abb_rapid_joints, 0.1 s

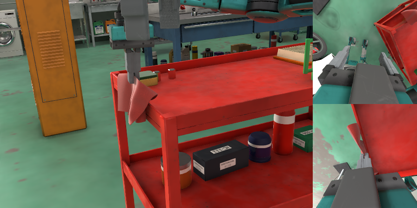R joints 80 39 -66 57 74 -98 67, 589 -339 894, 4 2 -100, -78 -62 -4, 2. L joints 114 0 -88 77 113 -96 79, 403 -74 1046, 0 0 -100, 0 -100 0, 94. Torso joints 123. Camera 215 338 1094, 40 -85 -33, -91 -40 -7
T_ROB_R: MoveAbsJ [79.7,38.7,-65.7,57.2,74.0,-98.0,67.1], vmax, fine, tool0;
T_ROB_R: g_MoveTo 2.2;
T_ROB_L: MoveAbsJ [113.8,0.4,-88.5,77.5,113.0,-96.5,78.8], vmax, fine, tool0;
T_ROB_L: g_MoveTo 94.0;
Set_torso [122.9];

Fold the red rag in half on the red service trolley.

T_ROB_R: MoveAbsJ [76.6,44.6,-63.1,64.2,76.1,-95.1,66.8], vmax, fine, tool0;
T_ROB_R: g_MoveTo 0.2;
